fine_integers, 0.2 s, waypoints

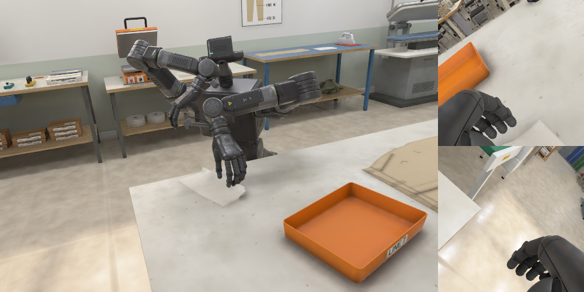R 380 -39 1004, -1 -6 -100, 74 -67 3, 65, tips 15 7 125, 21 87 125, 4 86 125, -13 87 122, -27 89 109. L 575 202 914, 11 -3 -99, -60 -80 -4, 52, tips 15 -13 125, 21 -81 126, 4 -80 125, -13 -80 122, -27 -82 109. Camera 1380 584 1407, -83 -40 -39, -42 91 -6
37969,-3860,100400,28249,12558,-556,6457,1485,683,12462,2137,8664,12513,413,8615,12531,-1261,8702,12166,-2708,8858,10932,57520,20243,91410,-29645,9949,-1700,5200,1522,-1347,12461,2110,-8052,12570,383,-8042,12536,-1278,-8050,12161,-2737,-8245,10932

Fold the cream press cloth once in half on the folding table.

37996,-3899,100430,28254,12560,-554,6505,1493,777,12452,2132,8711,12514,416,8634,12533,-1257,8665,12163,-2725,8896,10901,57557,19673,91295,-30321,7799,-1396,5206,1534,-1316,12462,2107,-8071,12570,387,-8065,12531,-1275,-8069,12163,-2732,-8264,10929
